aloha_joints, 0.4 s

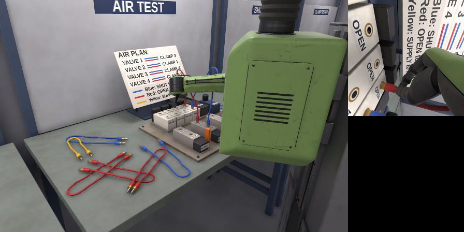R joints -10 68 103 -89 26, 371 -642 972, -42 -74 -52, 86 -51 2, 0, tips 23 44 123, 21 55 124, 6 33 91, -10 45 112. Torso joints 710. Base. Camera 102 489 1361, 26 -88 -39, -96 -28 0
[-0.168, 1.179, 1.794, -1.546, 0.446, 0.00, 0.023, 0.044, 0.123, 0.021, 0.055, 0.124, 0.006, 0.033, 0.091, -0.010, 0.045, 0.112, 0.710, 0.000, 0.000, 0.000]

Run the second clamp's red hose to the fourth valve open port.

[-0.168, 1.182, 1.791, -1.545, 0.445, 0.04, 0.020, 0.030, 0.125, 0.021, 0.064, 0.125, 0.006, 0.033, 0.091, -0.011, 0.069, 0.121, 0.710, 0.000, 0.000, -0.001]
